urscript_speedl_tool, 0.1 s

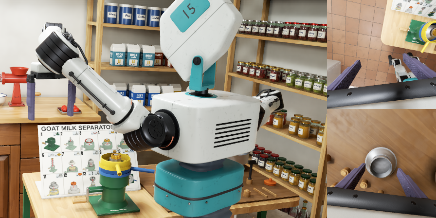R 260 635 1949, 0 100 1, 58 0 81, 96. L -336 322 1371, 0 100 0, 73 0 69, 128. Base. Camera 1530, 2 20 98, 100 -8 0

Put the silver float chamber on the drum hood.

speedl(in_tool([0.005, -0.005, 0.067, 0.00, 0.00, 0.00]), a=5) # right
rq_move(64) # right
speedl(in_tool([0.000, 0.000, 0.000, 0.00, 0.00, 0.00]), a=5) # left
rq_move(0) # left
set_base([0.000, 0.000, 0.00])
